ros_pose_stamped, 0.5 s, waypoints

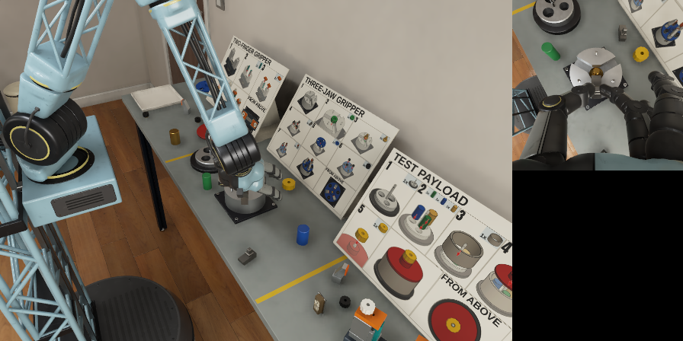R 495 -167 109, 29 50 -82, 87 -49 1, 4, tips 0 -16 175, 30 95 176, 0 11 178, -30 95 176. Camera 157 -909 784, 36 71 -61, 90 -45 0
pose: {position: {x: 0.4945, y: -0.1667, z: 0.1089}, orientation: {x: -0.822, y: -0.482, z: -0.265, w: 0.149}}
gripper: {position: 0.0035}
thumb: {thumb_x: 0.0000, thumb_y: -0.0155, thumb_z: 0.1751}
index: {index_x: 0.0303, index_y: 0.0948, index_z: 0.1760}
middle: {middle_x: 0.0000, middle_y: 0.0113, middle_z: 0.1780}
ring: {ring_x: -0.0303, ring_y: 0.0949, ring_z: 0.1759}

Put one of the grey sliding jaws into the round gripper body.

pose: {position: {x: 0.4953, y: -0.1678, z: 0.0937}, orientation: {x: -0.821, y: -0.481, z: -0.268, w: 0.152}}
gripper: {position: 0.0000}
thumb: {thumb_x: 0.0000, thumb_y: 0.0020, thumb_z: 0.1673}
index: {index_x: 0.0303, index_y: 0.0945, index_z: 0.1761}
middle: {middle_x: 0.0000, middle_y: -0.0166, middle_z: 0.1631}
ring: {ring_x: -0.0303, ring_y: 0.0956, ring_z: 0.1759}
